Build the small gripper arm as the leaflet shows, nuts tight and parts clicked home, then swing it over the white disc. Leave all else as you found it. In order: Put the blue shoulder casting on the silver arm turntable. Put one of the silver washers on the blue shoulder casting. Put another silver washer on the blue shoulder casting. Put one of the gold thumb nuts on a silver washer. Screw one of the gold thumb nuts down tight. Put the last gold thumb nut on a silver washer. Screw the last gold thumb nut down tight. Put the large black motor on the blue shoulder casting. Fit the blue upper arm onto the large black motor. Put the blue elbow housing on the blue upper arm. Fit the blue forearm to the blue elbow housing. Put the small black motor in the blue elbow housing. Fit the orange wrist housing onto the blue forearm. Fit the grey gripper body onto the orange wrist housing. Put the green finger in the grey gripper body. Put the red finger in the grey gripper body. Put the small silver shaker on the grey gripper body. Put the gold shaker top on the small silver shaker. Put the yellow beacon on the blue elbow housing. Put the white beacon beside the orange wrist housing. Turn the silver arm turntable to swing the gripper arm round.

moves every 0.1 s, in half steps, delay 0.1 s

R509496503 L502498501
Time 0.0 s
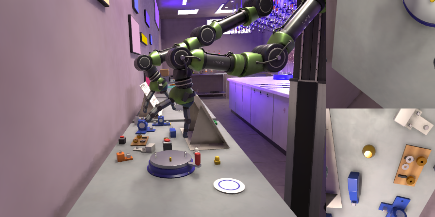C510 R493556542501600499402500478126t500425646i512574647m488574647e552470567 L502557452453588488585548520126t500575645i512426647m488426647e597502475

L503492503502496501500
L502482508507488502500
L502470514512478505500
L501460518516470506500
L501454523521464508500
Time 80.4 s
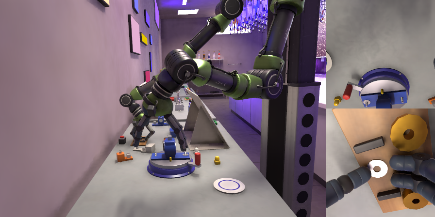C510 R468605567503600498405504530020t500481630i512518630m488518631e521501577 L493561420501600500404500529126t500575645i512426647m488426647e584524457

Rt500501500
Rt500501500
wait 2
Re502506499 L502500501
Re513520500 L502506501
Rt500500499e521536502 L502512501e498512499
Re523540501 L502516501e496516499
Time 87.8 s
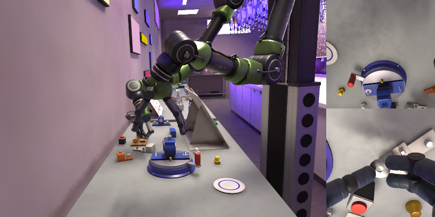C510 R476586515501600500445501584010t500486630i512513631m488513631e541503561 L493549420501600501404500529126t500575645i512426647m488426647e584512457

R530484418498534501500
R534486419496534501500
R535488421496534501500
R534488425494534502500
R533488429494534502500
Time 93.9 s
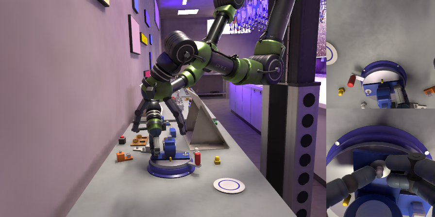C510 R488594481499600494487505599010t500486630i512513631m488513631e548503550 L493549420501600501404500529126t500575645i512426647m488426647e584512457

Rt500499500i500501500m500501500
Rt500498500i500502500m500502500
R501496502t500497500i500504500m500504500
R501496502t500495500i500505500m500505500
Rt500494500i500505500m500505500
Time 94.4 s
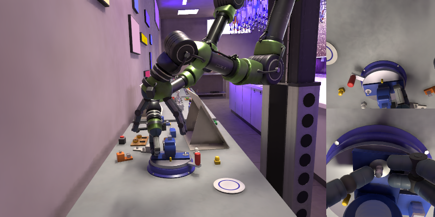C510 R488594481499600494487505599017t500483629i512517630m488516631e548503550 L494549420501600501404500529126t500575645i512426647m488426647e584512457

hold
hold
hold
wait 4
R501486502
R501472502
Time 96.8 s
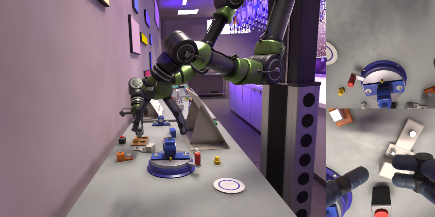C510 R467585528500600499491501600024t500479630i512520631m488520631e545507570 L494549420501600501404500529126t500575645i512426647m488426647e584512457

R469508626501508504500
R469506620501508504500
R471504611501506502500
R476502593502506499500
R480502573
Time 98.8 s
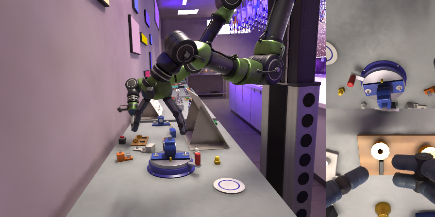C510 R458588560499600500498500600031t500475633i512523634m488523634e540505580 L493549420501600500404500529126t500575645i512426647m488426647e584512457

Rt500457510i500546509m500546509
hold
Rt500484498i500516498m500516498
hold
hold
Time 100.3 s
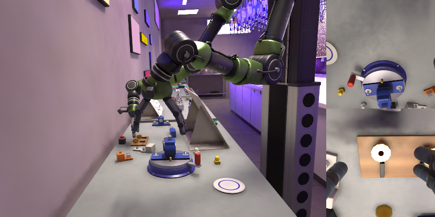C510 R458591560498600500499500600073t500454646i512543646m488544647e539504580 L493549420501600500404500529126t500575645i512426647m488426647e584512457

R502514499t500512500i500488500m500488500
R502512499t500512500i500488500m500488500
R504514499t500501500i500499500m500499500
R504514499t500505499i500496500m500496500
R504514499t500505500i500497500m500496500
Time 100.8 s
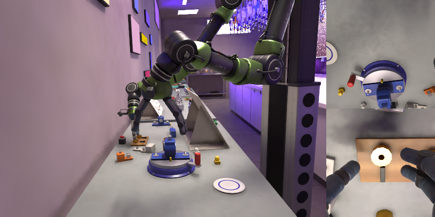C510 R458594559499600499499501600051t500465646i512532647m488533647e537503580 L493549420501600500404500529126t500575645i512426647m488426647e584512457

R502514499t500504500i500497500m500497500
R502514501t500506499i500495499m500495499
R502514501t500502500i500499500m500498500
R502512501t500505499i500496499m500496499
R502514501t500499500i500500501m500500501
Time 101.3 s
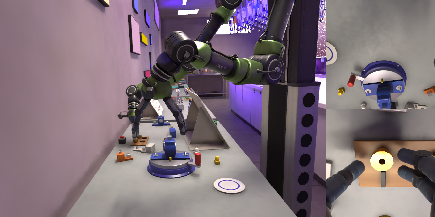C510 R458597559499600499499501600039t500472645i512528646m488527646e535501580 L493549420501600500404500529126t500575645i512426647m488426647e584512457

R502512501m500501500
R502512501
R502510501
hold
hold
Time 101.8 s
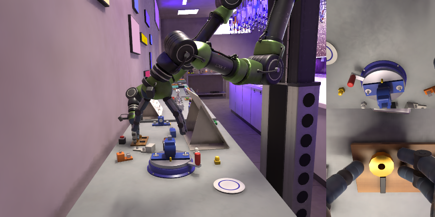C510 R458600559499600499499501600040t500471645i512528647m488528646e532499580 L493549420501600500404500529126t500575645i512426647m488426647e584512457

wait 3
Rt500501500i500497499m500499500
Rt500504500i500494499m500496500
hold
Rt500504500i500495500m500496500
Rt500504500i500496500m500496500
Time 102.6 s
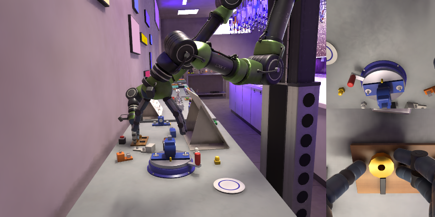C510 R458600560498600499499501600033t500474645i512523646m488525646e532499580 L493549420501600500404500529126t500575645i512426647m488426647e584512457

Rt500504500i500496500m500496500
Rt500504500i500496500m500496500
Rt500504500i500496500m500496500
Rt500504500i500501500m500496500
Rt500499500i500501500m500496500
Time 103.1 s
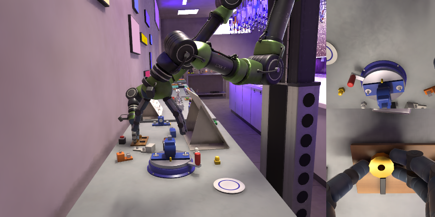C510 R458600559498600499499501600023t500479645i512519647m488519646e532499580 L493549420501600500404500529126t500575645i512426647m488426647e584512457

Rt500501500i500499500m500501500
Rt500506498i500494499m500496499
Rt500510497i500492498m500494498
Rt500507497i500494498m500495498
Rt500507498i500493498m500494498
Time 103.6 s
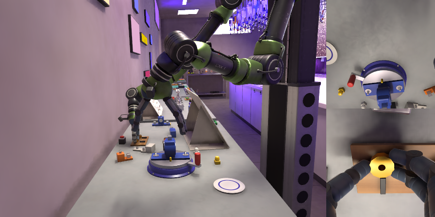C510 R458600559499600499499501600021t500481645i512518647m488518646e532499580 L493549420501600500404500529126t500575645i512426647m488426647e584512457

R504494501t500509497i500492497m500493497
R504482499
R503470497t500510497i500491497m500492498
R502456499
R503450495m500492498
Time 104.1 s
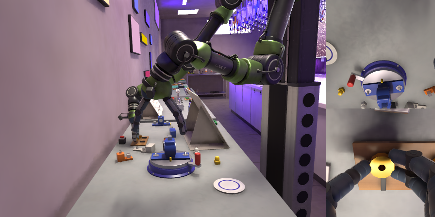C510 R458598559498600499499501600020t500481645i512518646m488518646e534501580 L493549420501600500404500529126t500575645i512426647m488426647e584512457

R510450476
R518452449499498498500t500511496i500491497m500491497
R530448418501496498500t500513495i500489496m500490496
R533446396m500489496
R539450382501494498500
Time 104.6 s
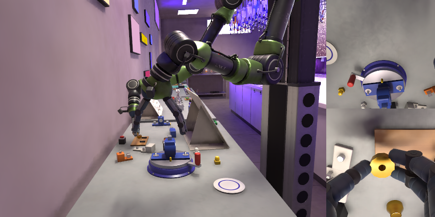C510 R461586548499600500498500600020t500481644i512518646m488518646e543506576 L493549421501600500404500529126t500575645i512426647m488426647e584512457

R542460377
R543470374500494500500
R545480373
R548484375
R550486376498498499500
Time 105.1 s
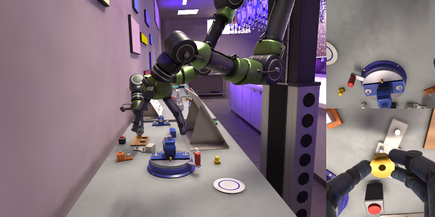C510 R470580522500600501494499600020t500481644i512518646m488518646e549508567 L493549420501600500404500529126t500575645i512426647m488426647e584512457

R552486376498496499500
R554484373
R554486375
R555486377499498502500
R553486386
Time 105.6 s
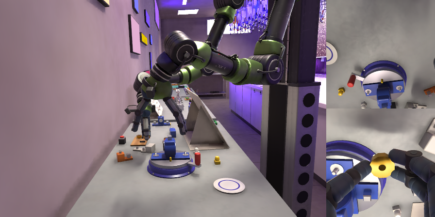C510 R480578496500600500493500600020t500481644i512518646m488518646e551507558 L493549420501600500404500529126t500575645i512426647m488426647e584512457

R549490400
R540502425
R527516452
R516516476
hold
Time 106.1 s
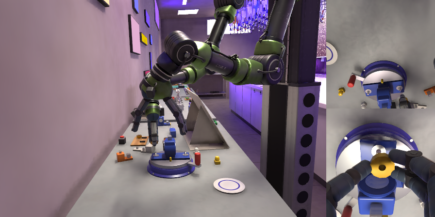C510 R487579481499600500492500600020t500481644i512518646m488518646e552506552 L494549420501600501404500529126t500575645i512426647m488426647e584512457

hold
hold
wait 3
R502498506
hold
hold
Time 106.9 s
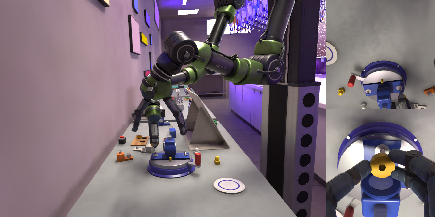C510 R488579481499600500492500600020t500481644i512518646m488518646e552505552 L494549420501600501404500529126t500575645i512426647m488426647e584512457

hold
R501504502
R502510499
R502516499
R502518499
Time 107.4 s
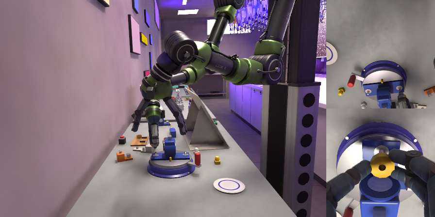C510 R488581480499600500492500600020t500481644i512518646m488518646e551505551 L494549420501600501404500529126t500575645i512426647m488426647e584512457

R501516502
R501514502
hold
hold
hold
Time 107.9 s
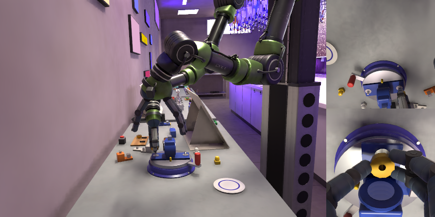C510 R487584480499600500492500600020t500482644i512518646m488518646e550504550 L493549420501600501404500529126t500575645i512426647m488426647e584512457

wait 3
R503500503
hold
R501502504
R501502504
R501502504
R503502503
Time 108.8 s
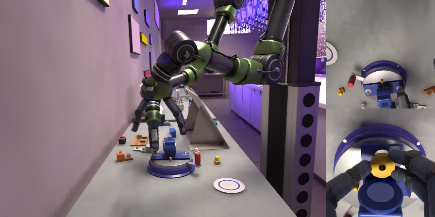C510 R487585481499600500492500600020t500482644i512518646m488518646e550504550 L493549420501600501404500529126t500575645i512426647m488426647e584512457

R503504503
R504504501
R504504501
R504504501
R502506501
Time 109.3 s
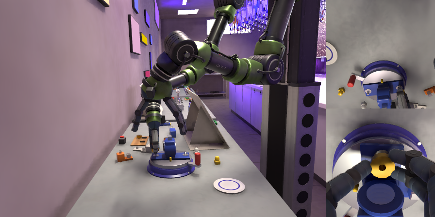C510 R488586480499600500492500600019t500482644i512518646m488518646e550504550 L493549420501600501404500529126t500575645i512426647m488426647e584512457

R501506502
R499504502
R501502502t500512496i500488496m500488496
hold
hold
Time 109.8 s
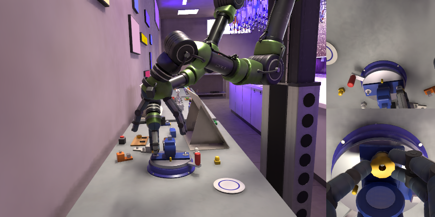C510 R488587480499600500492500600019t500482644i512518646m488518646e550504550 L494549420501600501404500529126t500575645i512426647m488426647e584512457

hold
hold
R501500502
R501502504
R501504504
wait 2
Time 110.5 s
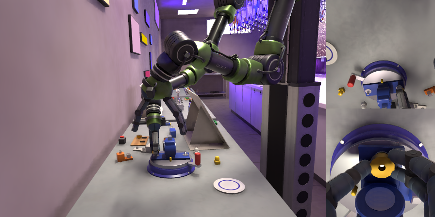C510 R488588481499600500492500600019t500481645i512517646m488518646e550504550 L494549420501600501404500529126t500575645i512426647m488426647e584512457

R501502502
R501504502
R501506502
R501498502
hold
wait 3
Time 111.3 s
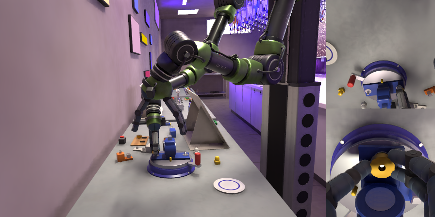C510 R488588481499600500492500600019t500481645i512517646m488518646e550504550 L493549420501600501404500529126t500575645i512426647m488426647e584511457

hold
hold
hold
hold
hold
hold
hold
hold
Rt500511496i500491497m500492497
Rt500509497i500493498m500493498
Rt500508497m500494498
Rt500507498i500494499m500495499
hold
Rt500506498i500495498
hold
Ri500495498m500495498
hold
Rt500505499
Ri500495499m500496499
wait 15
Rt500503499i500497499m500498499
Rt500499500i500499500m500499500
Rt500498500i500502500m500502500
Rt500497500i500503500m500503500
Rt500497500i500504500m500504500
R502498501
hold
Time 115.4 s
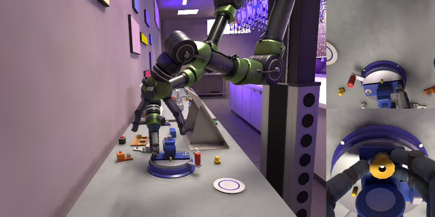C510 R487588480499600500492500600028t500477645i512522647m488522646e549504550 L493549420501600501404500529126t500575645i512426647m488426647e584512457

Rt500499500i500502500
R503498503t500499500
Rt500499500
Rt500499500m500501500
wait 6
R503498503500486500500
R503498503500462500500
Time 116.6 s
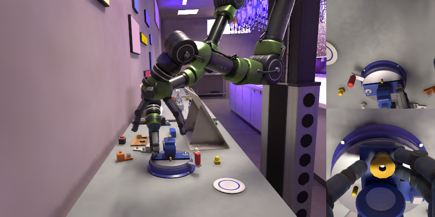C510 R488588480499600500491500600032t500475645i512524647m488524646e549503549 L494549420501600501404500529126t500575645i512426647m488426647e584512457

R501498504500438500500
R502498501500438500500
hold
hold
R503496503499494498500
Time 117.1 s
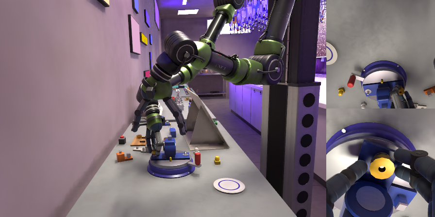C510 R488588480499600500459500591032t500475645i512524647m488524646e544499546 L493549420501600501404500529126t500575645i512426647m488426647e584512457

hold
hold
hold
hold
Rt500504500i500495500m500495500
hold
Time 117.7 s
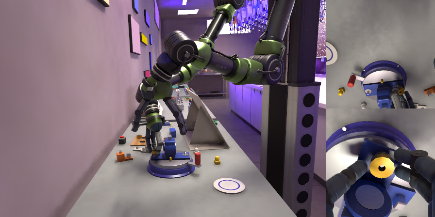C510 R488587480500600500459500591031t500476645i512523647m488523646e543498545 L493549420501600501404500529126t500575645i512426647m488426647e584512457

Rt500504500i500495500
Rt500504500i500495500m500495500
Rt500504500i500495500m500501500
Rt500499500i500495500m500501500
Rt500502499i500498499m500497499
Rt500505498i500496498m500494498
Rt500504499i500498499m500496499
Rt500504499i500497499m500496499
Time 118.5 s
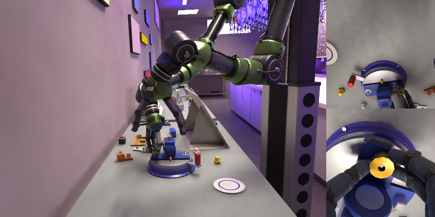C510 R488588480500600500459500591022t500480645i512517647m488520646e543498546 L493549420501600501404500529126t500575645i512426647m488426647e584512457

R502498501t500504499
hold
Rt500505499
hold
hold
Ri500496499m500495499
hold
hold
hold
Rt500505498
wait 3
R503498503500506500500i500495498
R503498503500520500500m500494498
R503498503500530500500t500506498
R503498503498538501500i500496499
R502498501498540501500
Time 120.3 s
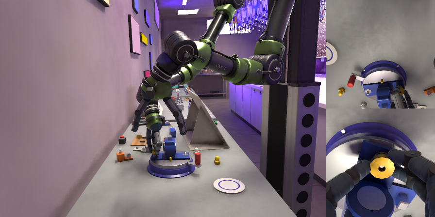C510 R488588480500600500469500595021t500480645i512517646m488520646e546500547 L493549420501600501404500529126t500575645i512426647m488426647e584512457

R502498501499540502500
R502498501501540502500
R502498501500542500500
R503498503500542500500
R503498503500542500500
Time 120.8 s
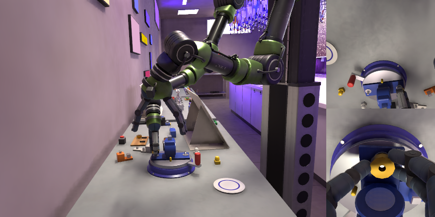C510 R488588481499600500497500600021t500481645i512517647m488520646e551504550 L493549420501600501404500529126t500575645i512426647m488426647e584512457

R503498503500540500500
R501498502500540500500
R501498502498534501500
hold
hold
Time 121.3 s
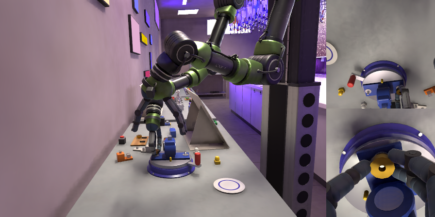C510 R487588481500600500522500597021t500481645i512517647m488520646e554506552 L493549420501600501404500529126t500575645i512426647m488426647e584512457

R502498501501504502500
hold
hold
hold
Rt500504499i500497499m500496499
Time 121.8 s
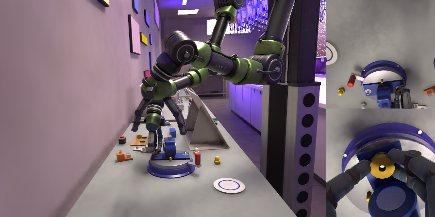C510 R487588481499600500527500596023t500480645i512518647m488521647e555507552 L493549420501600501404500529126t500575645i512426647m488426647e584512457

Rt500501500i500499500m500498500
Rt500499500i500501500m500501500
Rt500498500i500502500m500502500
Rt500497500i500503500m500503500
Rt500497500i500503500m500503500
Rt500498500m500502500
Ri500504500
Rt500499500
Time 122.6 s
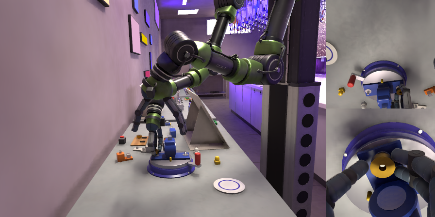C510 R488588481499600500527500596029t500477645i512522647m488524647e555507552 L494549420501600501404500529126t500575645i512426647m488426647e584512457

hold
Rt500499500
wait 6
R501498504500486500500
R503498503500462500500
R501498504500438500500
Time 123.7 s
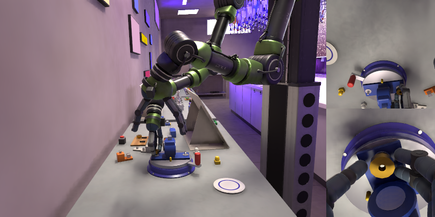C510 R488588481499600501520500598032t500475645i512524647m488524647e554506552 L494549420501600501404500529126t500575645i512426647m488426647e584512457

R503498503500424500500
R503498503498420501500
R503498503498418499500
R502496501498432499500
R502496501499456498500
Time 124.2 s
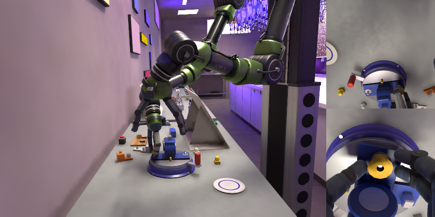C510 R488588481499600500467500594032t500475645i512524647m488524647e545500547 L493549420501600501404500529126t500575645i512426647m488426647e584512457

hold
R503498503500494500500
hold
hold
hold
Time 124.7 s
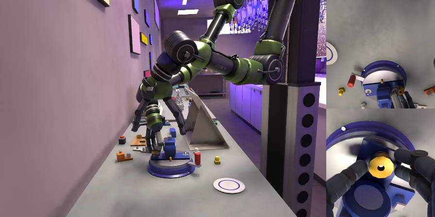C510 R488588481499600499458500591032t500475645i512524647m488524647e544499546 L494549420501600501404500529126t500575645i512426647m488426647e584512457

hold
Rt500504500i500494500m500495500
hold
Rt500504501m500495500
Rt500499501i500494500m500495500
Rt500499500i500494500m500499500
Ri500494500
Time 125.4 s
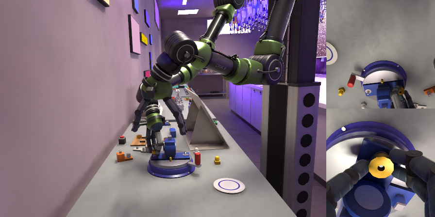C510 R488588481499600499459500591024t500477646i512517647m488519647e544499546 L493549420501600501404500529126t500575645i512426647m488426647e584512457

R503498503t500505499i500498499m500497499
Rt500507498i500497498m500495498
Rt500506499i500498498m500496499
hold
hold
Rt500506499i500496499m500496499
Rt500505498
hold
Rt500505498
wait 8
R501498504500514500500
R501498504500538500500
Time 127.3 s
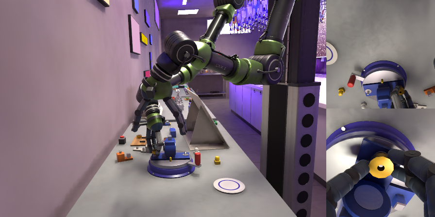C510 R488588481499600499459500591022t500479645i512517647m488519647e544499546 L493549420501600501404500529126t500575645i512426647m488426647e584512457

R501498504500562500500
R503498503500576500500
R503498503500580500500
R503498503500582500500t500507499m500496499
R503498503499568502500t500507498m500495499
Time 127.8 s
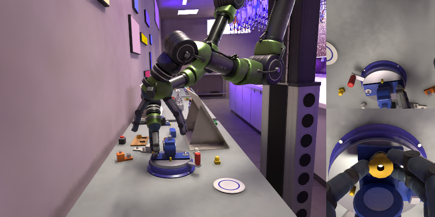C510 R488588481499600501502499600021t500479645i512516647m488518647e552505551 L494549420501600501404500529126t500575645i512426647m488426647e584512457

R503498503499544502500t500508497i500496498m500495498
Rt500508497
hold
hold
hold
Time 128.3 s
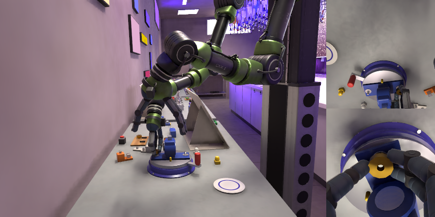C510 R488588481499600500527500596021t500480645i512516646m488518646e555507552 L493549420501600501404500529126t500575645i512426647m488426647e584512457

Rt500505498i500497499m500496499
Rt500502500i500499500m500499500
Rt500499500i500501500m500501500
Rt500498500i500502500m500502500
Rt500497500i500504500m500504500
Rt500497500i500504500m500504500
hold
Rt500499500i500504500m500502500
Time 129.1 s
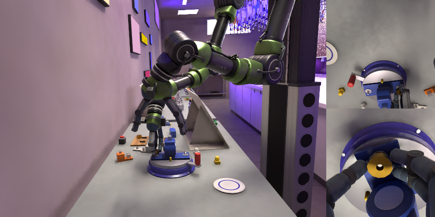C510 R488588481499600501527500596030t500475646i512521646m488523647e555507553 L494549420501600501404500529126t500575645i512426647m488426647e584512457

hold
Rm500501500
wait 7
R501498502500486500500
R501498502500462500500
R501498502500438500500
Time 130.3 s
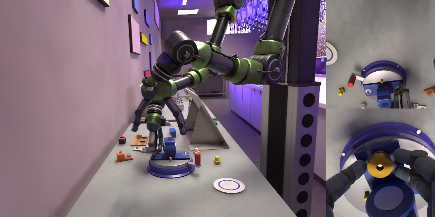C510 R488588481499600501520500598032t500475646i512524647m488524647e554507552 L494549420501600501404500529126t500575645i512426647m488426647e584512457

R502498501500424500500
R502498501498420501500
R502498499498420499500
R502498501498432499500
hold
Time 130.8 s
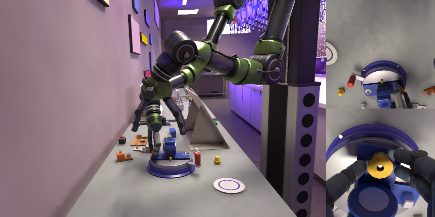C510 R488588481498600500467500594032t500475646i512524647m488524647e546501547 L493549420501600501404500529126t500575645i512426647m488426647e584512457

R503496503499480498500
hold
hold
R503498503
hold
hold
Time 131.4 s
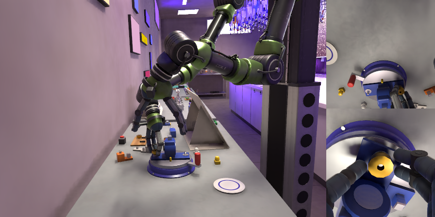C510 R488588481499600499459500591032t500475646i512524647m488524647e544499546 L494549420501600501404500529126t500575645i512426647m488426647e584512457

Rt500505500i500495500m500495500
hold
Rt500505500i500495500m500495500
Rt500505500i500495500m500495500
Rt500500499i500498500m500495500
Ri500500499m500494500
Rt500504499i500497499m500497499
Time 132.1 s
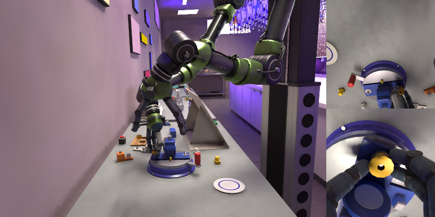C510 R488588481499600499459500591023t500478645i512519647m488517647e544499546 L493549420501600501404500529126t500575645i512426647m488426647e584512457

Rt500508498i500495498m500496498
Rt500507499i500496499m500497498
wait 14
R501498504501514502500
R501498504501538502500
R503498503500562500500
